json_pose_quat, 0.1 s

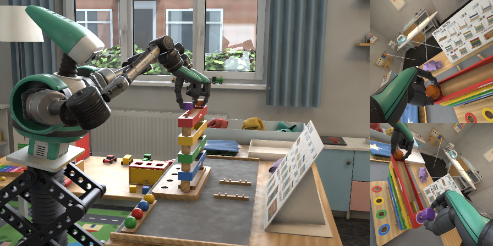R 525 -95 336, 0 0 -100, 82 57 0, 16, tips 15 25 124, 15 66 125, 7 45 63, -10 43 56, -22 42 51. L 534 182 305, 0 1 -100, -100 -9 0, 10, tips -1 -28 125, 32 -60 125, 7 -45 70, -10 -42 62, -21 -41 56. Base. Camera 731 -1541 549, -14 97 -19, 99 15 1
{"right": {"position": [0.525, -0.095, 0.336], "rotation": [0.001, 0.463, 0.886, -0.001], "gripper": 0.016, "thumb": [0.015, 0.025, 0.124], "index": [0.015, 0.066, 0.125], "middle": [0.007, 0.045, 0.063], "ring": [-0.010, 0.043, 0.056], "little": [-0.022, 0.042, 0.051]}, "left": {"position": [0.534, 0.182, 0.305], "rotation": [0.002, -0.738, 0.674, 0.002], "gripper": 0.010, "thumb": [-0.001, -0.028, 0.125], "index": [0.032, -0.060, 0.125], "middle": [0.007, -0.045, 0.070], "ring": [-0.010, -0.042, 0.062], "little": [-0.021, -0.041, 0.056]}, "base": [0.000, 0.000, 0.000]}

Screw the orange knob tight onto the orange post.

{"right": {"position": [0.526, -0.095, 0.335], "gripper": 0.001, "thumb": [0.015, 0.033, 0.122], "index": [0.017, 0.058, 0.123]}, "left": {"position": [0.536, 0.184, 0.304], "rotation": [0.002, -0.738, 0.675, 0.001], "gripper": 0.014, "thumb": [-0.003, -0.025, 0.124], "index": [0.032, -0.067, 0.125], "middle": [0.007, -0.045, 0.069]}}
